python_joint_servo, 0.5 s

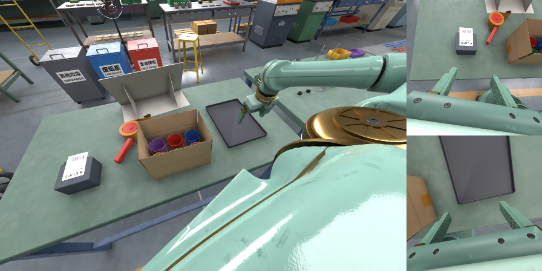R joints 81 109 -89 131 100 -81 69, 298 -481 951, 16 -7 -98, -37 -93 0, 100. L joints 55 75 -32 134 109 -90 46, 432 266 1085, 47 -33 -82, -57 -82 0, 70. Torso joints 329. Base. Head -42 52. Camera 125 -51 1358, 46 -41 -79, -67 -74 0
right.servo_j([1.417, 1.903, -1.554, 2.281, 1.747, -1.418, 1.213])
right.gripper.move(0.100)
left.servo_j([0.956, 1.309, -0.560, 2.341, 1.907, -1.573, 0.800])
left.gripper.move(0.070)
torso.move(0.329)
base.move(0.000, 0.000, 0.000)
head.move(-0.736, 0.906)

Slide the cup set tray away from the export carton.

right.servo_j([1.407, 1.914, -1.882, 2.172, 1.313, -0.975, 1.089])
left.servo_j([0.952, 1.311, -0.560, 2.341, 1.904, -1.569, 0.798])
head.move(-0.734, 0.906)
